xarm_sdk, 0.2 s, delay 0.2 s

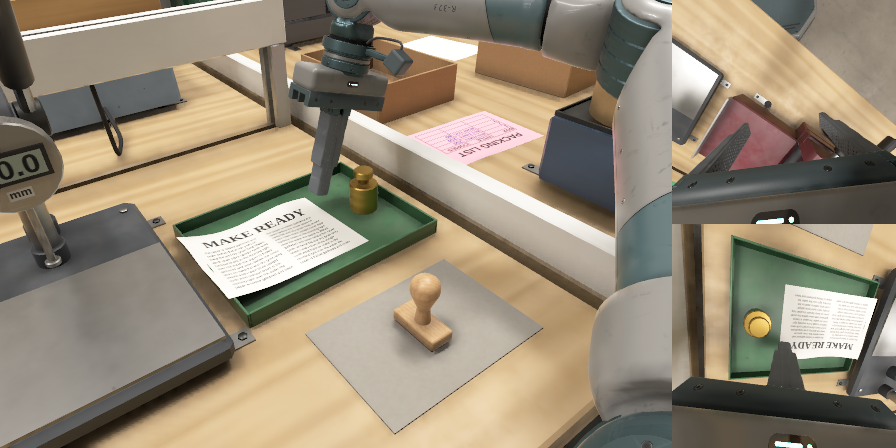R 357 -736 41, 21 22 -95, 66 69 31, 0. L 678 -79 245, 0 0 -100, 0 100 0, 128. Camera 213 -121 409, 16 -81 -57, -98 -17 -3
right.set_servo_cartesian([356.9, -736.0, 40.8, 162.2, -0.1, 136.0])
right.set_gripper_position(0)
left.set_servo_cartesian([677.8, -79.3, 245.0, 179.9, -0.2, -179.9])
left.set_gripper_position(850)

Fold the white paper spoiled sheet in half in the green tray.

right.set_servo_cartesian([390.0, -680.0, 65.5, 167.6, 0.1, 136.1])
right.set_gripper_position(186)
left.set_servo_cartesian([677.9, -79.2, 245.1, 179.9, -0.2, -179.9])
